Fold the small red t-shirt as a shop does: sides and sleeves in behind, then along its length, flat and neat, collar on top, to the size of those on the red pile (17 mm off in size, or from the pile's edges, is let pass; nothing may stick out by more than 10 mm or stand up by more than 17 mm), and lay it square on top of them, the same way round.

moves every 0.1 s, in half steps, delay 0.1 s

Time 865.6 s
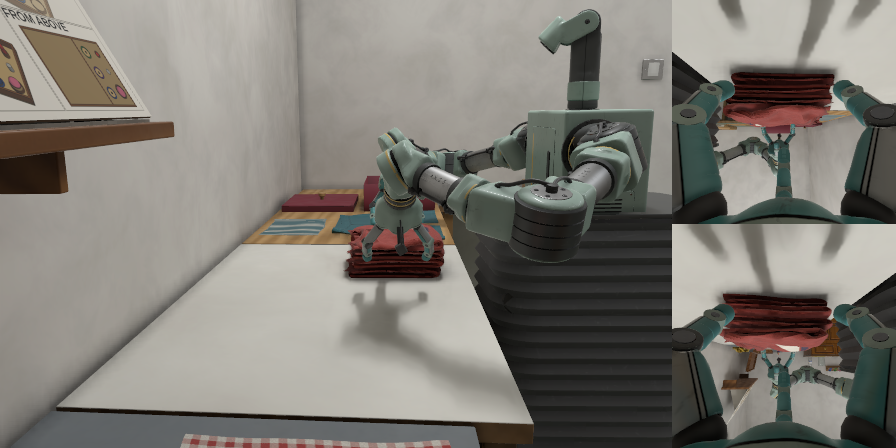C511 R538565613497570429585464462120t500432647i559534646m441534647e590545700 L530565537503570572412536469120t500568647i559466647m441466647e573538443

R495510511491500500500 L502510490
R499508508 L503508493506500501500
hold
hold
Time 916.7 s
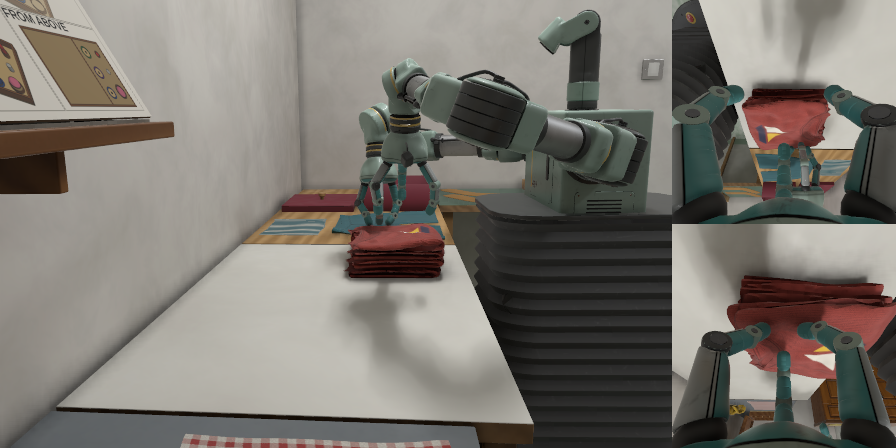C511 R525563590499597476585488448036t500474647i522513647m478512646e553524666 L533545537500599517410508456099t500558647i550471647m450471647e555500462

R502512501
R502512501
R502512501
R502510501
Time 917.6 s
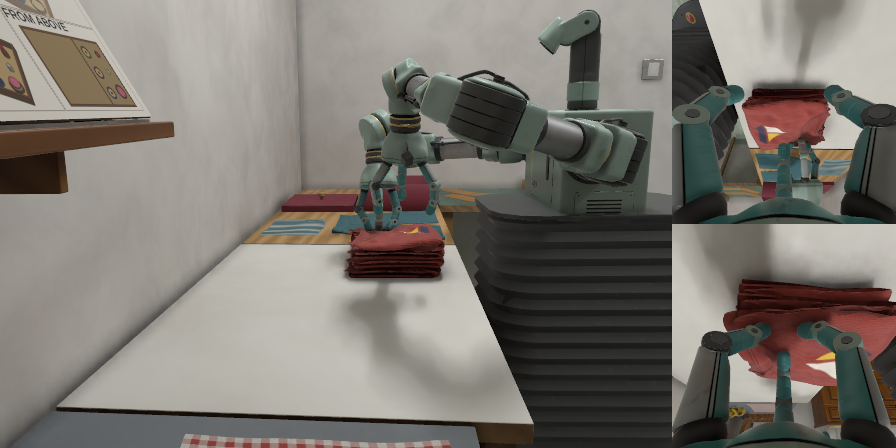C511 R525567590499597476584488448036t500474647i522513647m478512646e553527666 L533545537500599517410508456099t500558647i550471647m450471647e555500462

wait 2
R500498500
hold
R497498501
R497498501499500502500
R495498502t500500499
R496498500
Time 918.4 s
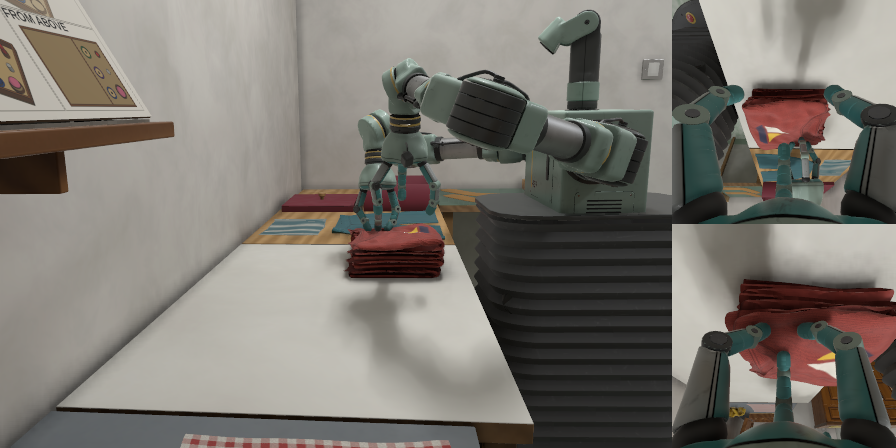C511 R524567590499597476585488448036t500474647i522513647m478512646e553527666 L533545537500599517410508456099t500558647i550471647m450471647e555500462

R495498502
R496498500
R496498500t500500501
hold
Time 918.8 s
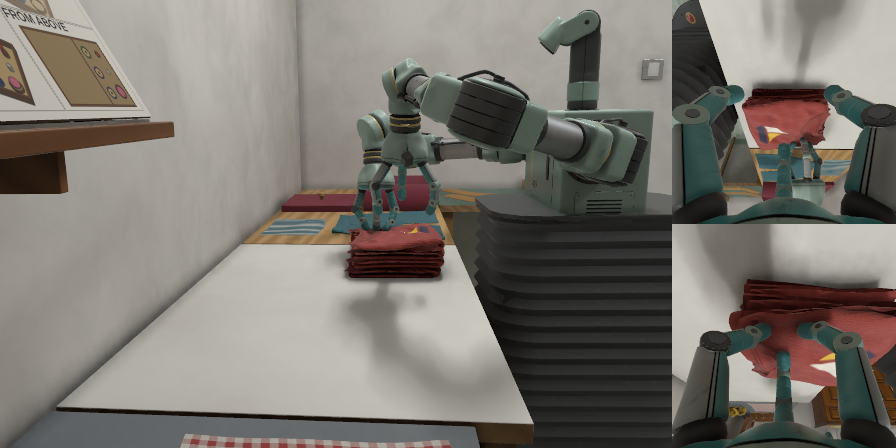C511 R523567590499597476585488448035t500474646i522513647m478512646e553528666 L533545537500599517410508456099t500558647i550471647m450471647e555500462

R497498501
Ri501499499
Rt500499500
hold
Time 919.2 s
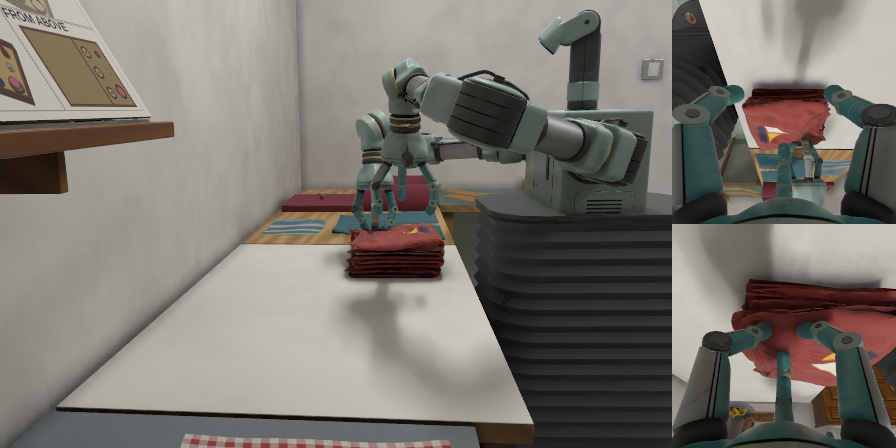C511 R522567590499597476585488448035t500475647i523513646m478512646e553528666 L533545537500599517410508456099t500558647i550471647m450471647e555500462

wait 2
Rt500499500
Ri500500501
R502500501
Ri501501500m500501500
R502502501t500504499i496498499m504498499
Rt500507498i493496497m508496497
Rt500506498
R500500500t500503499i496498499m504498499
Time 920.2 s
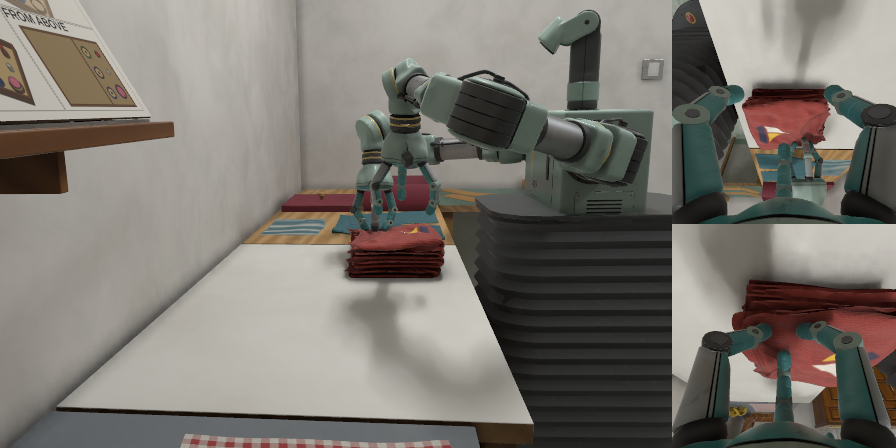C511 R522568590499597476585488448026t500478645i519511645m482510644e553528666 L533545537500599517410508456099t500558647i550471647m450471647e555500462

Rt500500501i500500501m500500501
R498500499t500499501i502501501m498501501
R498498499i502501501m498501501
R497498501t500499501m498501501
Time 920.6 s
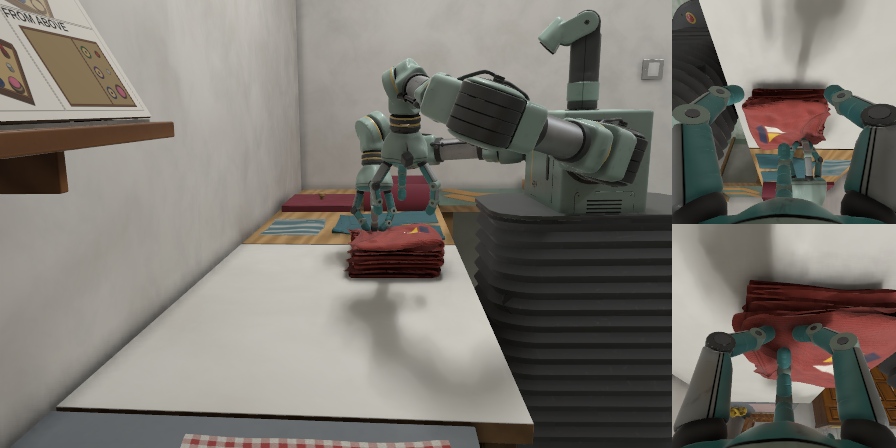C511 R522568590499597476585488448024t500480645i518510645m484510645e553528665 L533545537500599517410508456099t500558647i550471647m450471647e555500462

R497498501
R497498501i501501501m498501501
R497498501
hold
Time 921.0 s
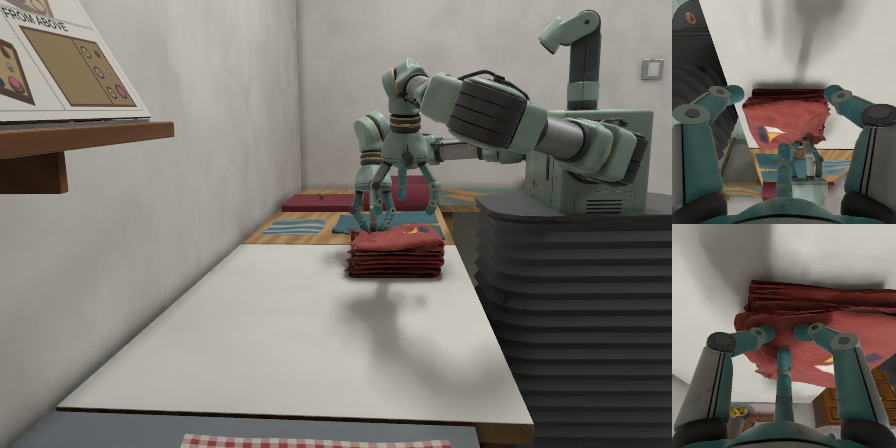C511 R521568590499597476585488448026t500479646i519511646m482511646e553528665 L533545537500599517410508456099t500558647i550471647m450471647e555500462

hold
hold
Ri501500500
hold
R500500500
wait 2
R500500500
R499502502t500498501
hold
R497500501
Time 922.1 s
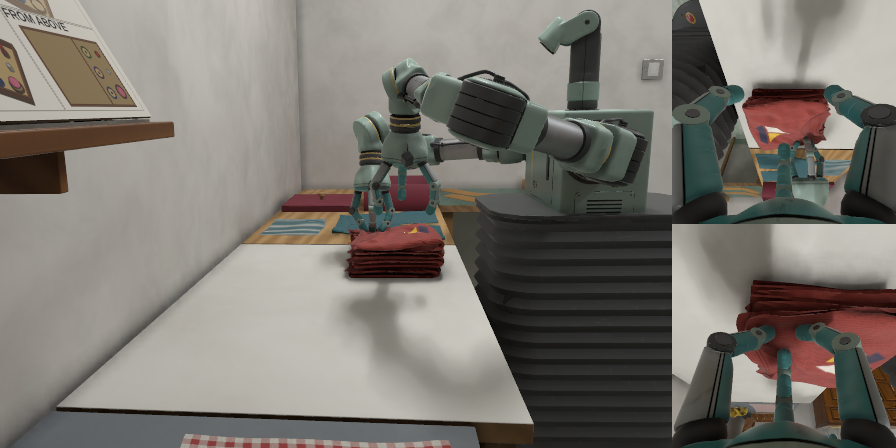C511 R521568590499597476585488448028t500480646i519513646m481511646e552528665 L533545537500599517410508457099t500558647i550471647m450471647e555500462

R497500501
R497500501
R497500501502498501500
R497500501
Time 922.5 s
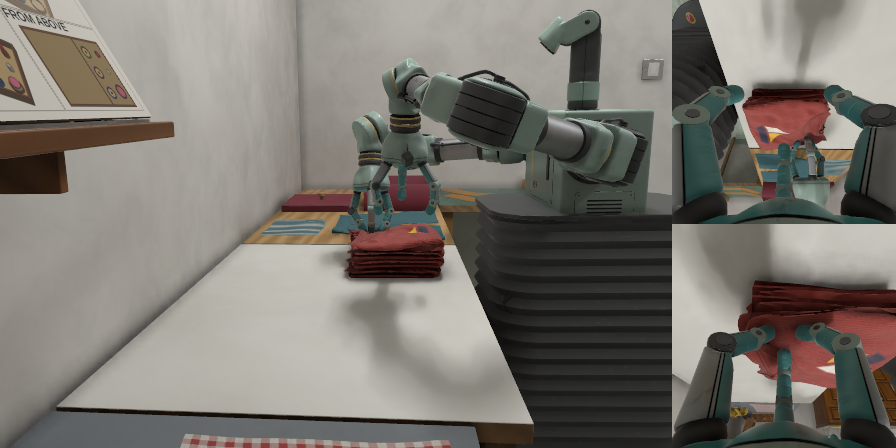C511 R520568590499597476585488448028t500480646i519513646m481511646e552528665 L533545537500599517410508456099t500558647i550471647m450471647e555500462

R496500500
R496500500500500500500
hold
hold
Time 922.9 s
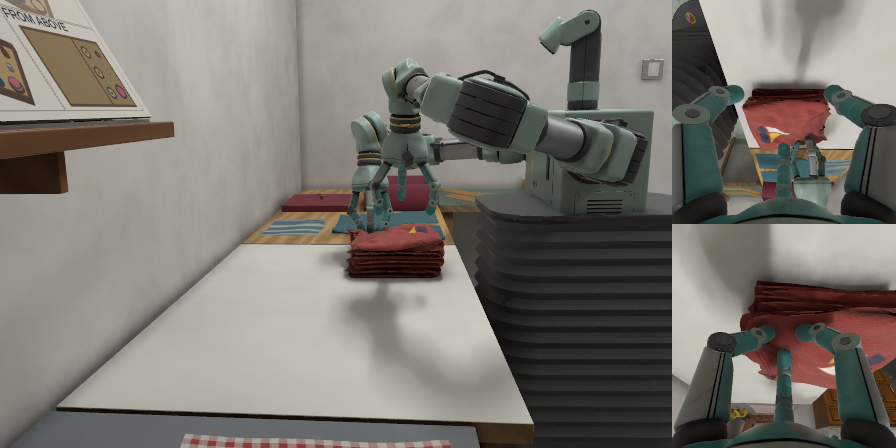C511 R519568590499597476585488448028t500480646i520513646m481511646e552528664 L533545537500599517410508456099t500558647i550471647m450471647e555500462

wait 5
R499500502
hold
R497500501
R497500501
R496500500
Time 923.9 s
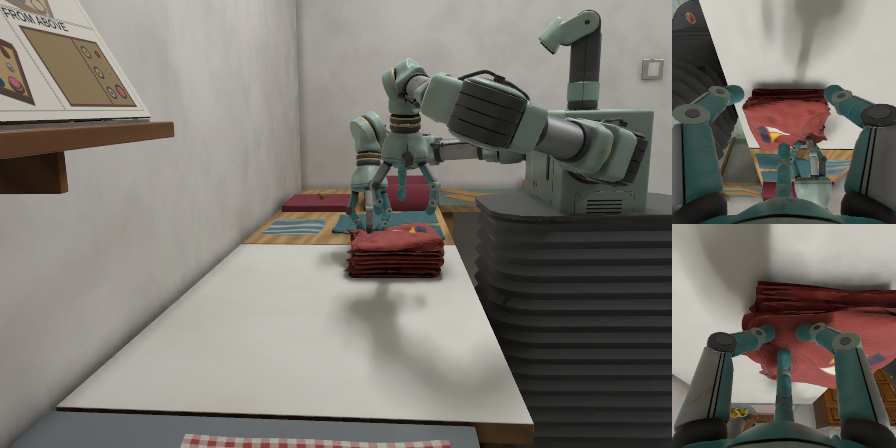C511 R519568590499597476585488448028t500480646i520513646m481511646e552528664 L533545537500599517410508456099t500558647i550471647m450471647e555500462

hold
R497500503
R497500503
hold
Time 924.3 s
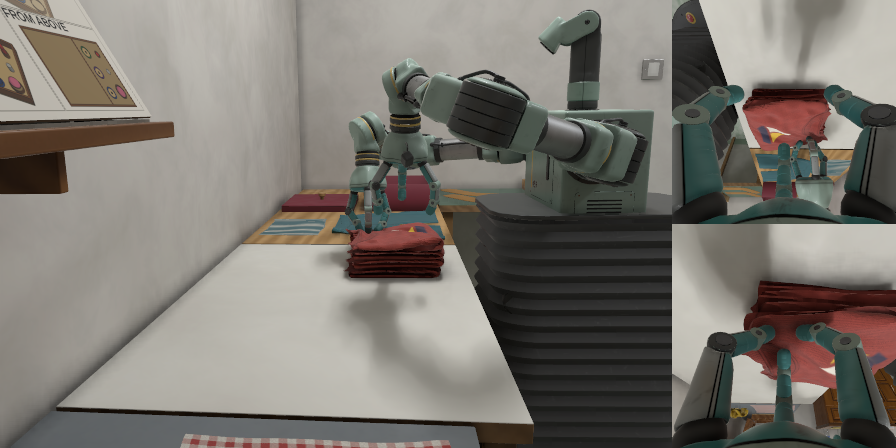C511 R518568590499597476585488448028t500480646i520513646m481511646e552528664 L533545537500599517410508456099t500558647i550471647m450471647e555500462

hold
hold
R500496500
R500492500
R500486500
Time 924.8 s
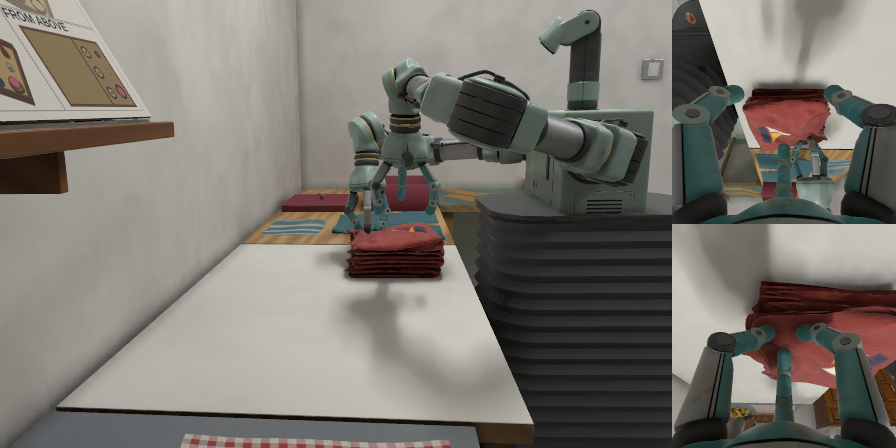C511 R518568590499597476585488448028t500479646i520513646m481511646e552528664 L533545537500599517410508456099t500558647i550471647m450471647e555500462

R502482501t500499500
R502478501
R502476501
R502476501
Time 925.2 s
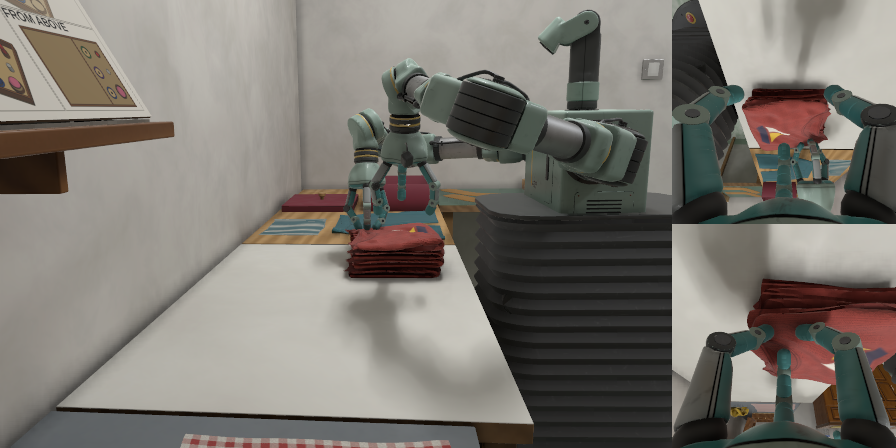C511 R518566590499597476585488448029t500478646i520512646m481511646e552527664 L533545537501599517410508457099t500558647i550471647m450471647e555500462

R504480502
Rt500496500i503501501m496502501
hold
R502494501
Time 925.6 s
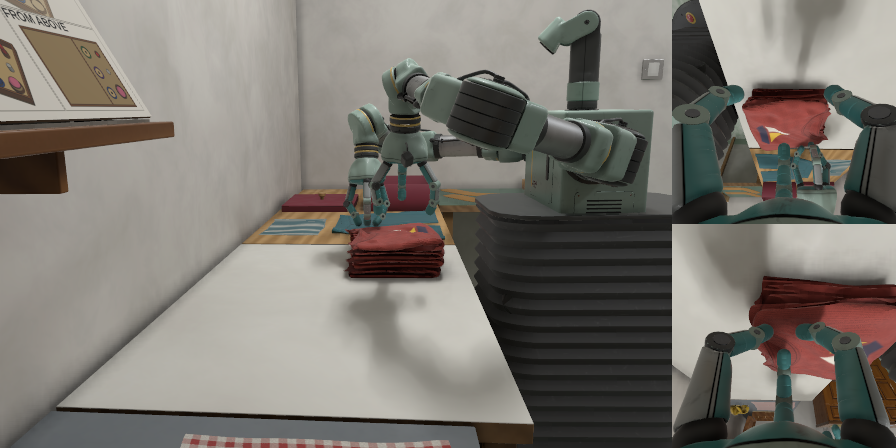C511 R518563590499597476585488448032t500476646i521512646m480512646e552524664 L533545537500599517410508457099t500558647i550471647m450471647e555500462

Ri501500500
hold
hold
R506494505497500501500t500496500i504502500m496502500
R511490509496500500500t500487500i511507500m489506500e505512509
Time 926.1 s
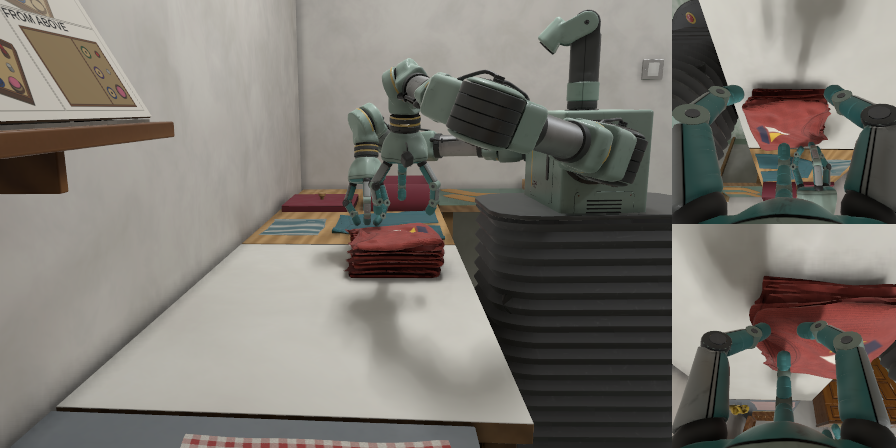C511 R518563590499597476585488448037t500473646i523513647m477513647e552524664 L533545537500599517410508456099t500558647i550471647m450471647e555500462

R515486515494500499500t500480500i518511500m482510500
R517486521491500500500t500475500i522513500m478513500
R518486523491500500500t500474500i524514500m476514500
R519486526489500500500t500475500i522513500m478513500
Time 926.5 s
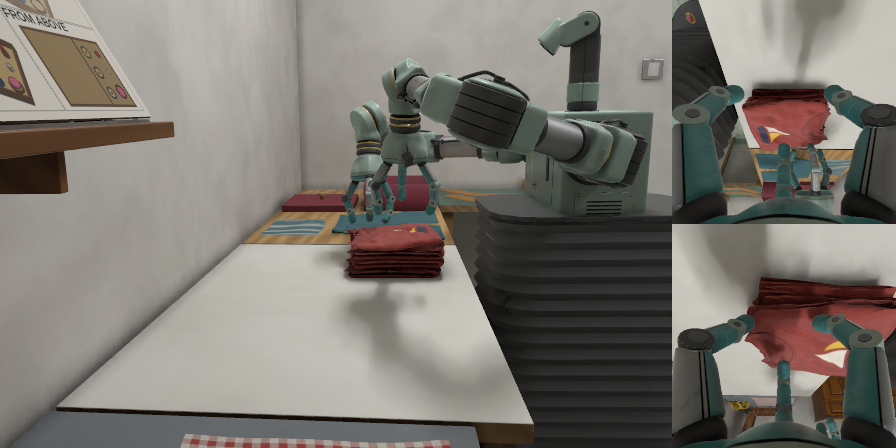C511 R520561593499596472585486449090t500446647i546526647m454526647e554526668 L533545537500599517410508456099t500558647i550471647m450471647e555500462

R521486527489500500500t500484500m485509499
R523486528487500501500
R525488528487500501500
R524490530487500501500t500499500
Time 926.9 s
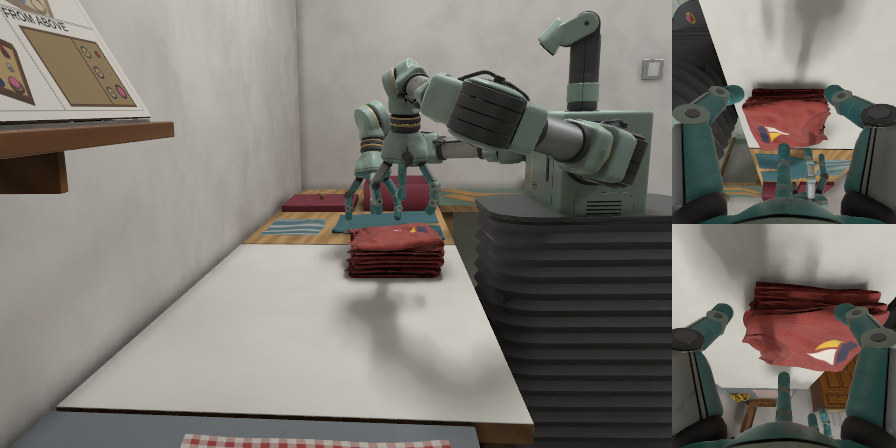C511 R523560597498594466585483450123t500430647i560535647m440535647e558527674 L533545537500599517410508457099t500558647i550471647m450471647e555500462

R524492530485500500500
R524494530484500502500
R525496528482500501500
R525498528482500501500
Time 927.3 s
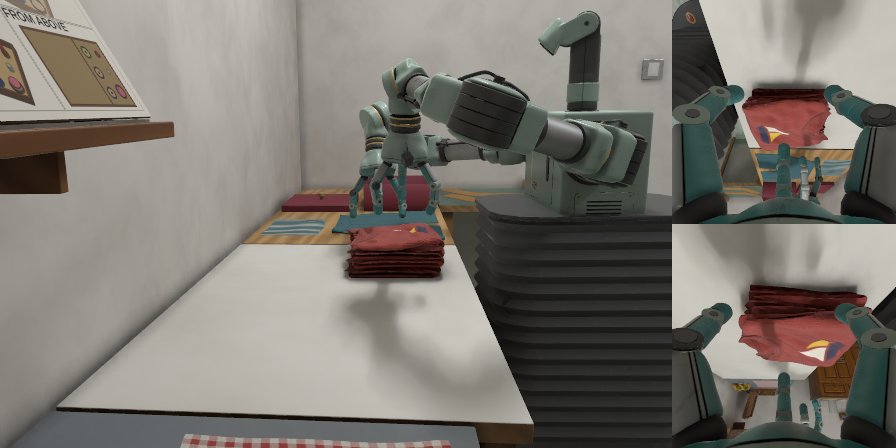C511 R526559601498591460585480451124t500430647i560535647m440535646e561529679 L533545537500599517410508456099t500558647i550471647m450471647e555500462

R523500528482500501500
R523502528482500501500
R521504527482500501500
R524504526482500501500
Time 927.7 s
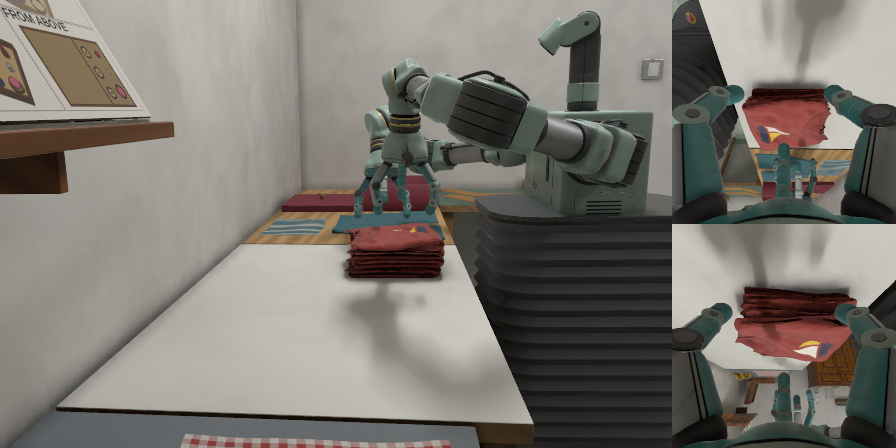C511 R529559605498587450585475453124t500430647i560535647m440535646e569535687 L533545537500599517410508456099t500558647i550471647m450471647e555500462

R522506525482500501500
R522506525482500501500
R521510522482500501500
R519510522482500501500
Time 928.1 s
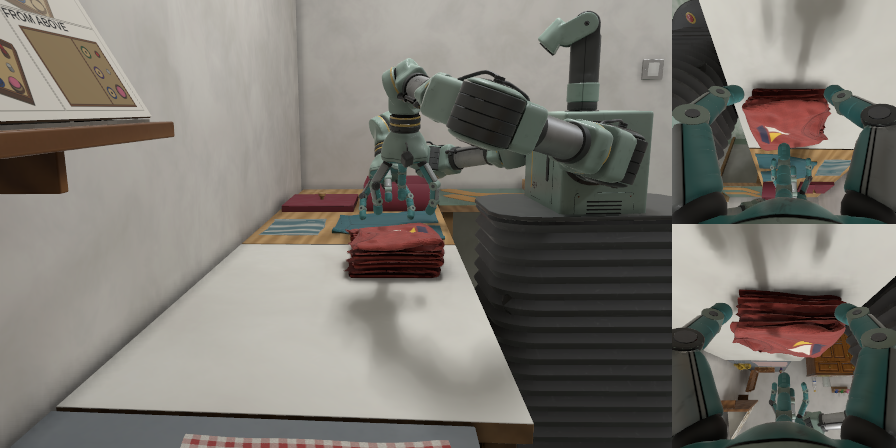C511 R532560608497582443585472455124t500430647i560535647m440535646e575538691 L533545537500599517410508456099t500558647i550471647m450471647e555500462

R518512519482500501500
R518512519482498501500
R517514516484498502500
R515514515485500500500
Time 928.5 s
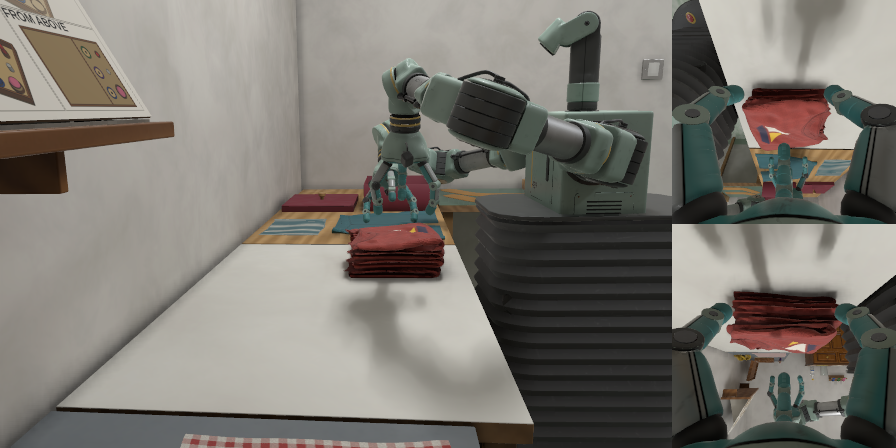C511 R535562611497576435585468459124t500430647i560535647m440535646e581543695 L533545537500599517410508456099t500558647i550471647m450471647e555500462

R514514513487500501500
R512514512487500501500
R511514509488500501500
R510514507489500500500
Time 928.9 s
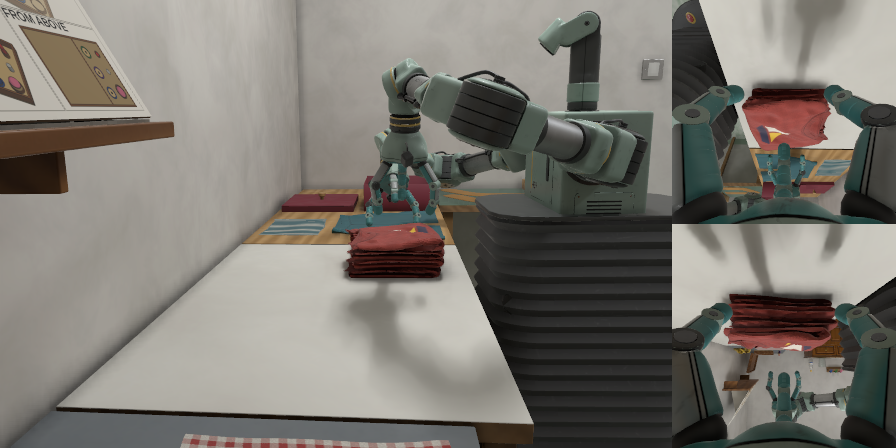C511 R536564613497571430585465461124t500430647i560535647m440535646e587546698 L533545537500599517410508456099t500558647i550471647m450471647e555500462

R508512506491500500500
R506510505491500500500
R505508504
hold
